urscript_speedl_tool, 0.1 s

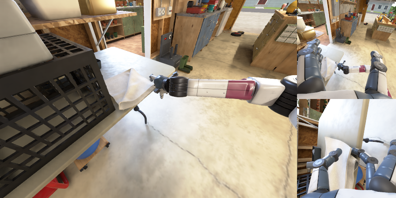R 33 356 484, -35 50 79, 61 76 -22, 22, tips 0 -21 145, 23 102 129, 0 19 146, -23 102 129. L 33 -234 136, 30 21 93, 95 0 -31, 126, tips 0 76 145, 23 -74 147, 0 -74 147, -23 -74 147. Head -7 46. Camera 1126, 0 72 70, 100 0 0

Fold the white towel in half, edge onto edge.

speedl(in_tool([-0.005, -0.008, 0.008, 0.00, 0.00, 0.00]), a=5) # right
rq_move(213) # right
set_thumb([0.000, 0.023, -0.001]) # right
set_index([0.000, 0.000, 0.000]) # right
set_middle([0.000, -0.027, -0.001]) # right
set_ring([0.000, 0.000, 0.000]) # right
speedl(in_tool([0.000, 0.000, 0.000, 0.00, 0.00, 0.00]), a=5) # left
rq_move(0) # left
set_thumb([0.000, 0.000, 0.000]) # left
set_index([0.000, 0.000, 0.000]) # left
set_middle([0.000, 0.000, 0.000]) # left
set_ring([0.000, 0.000, 0.000]) # left
set_head([0.00, 0.00])
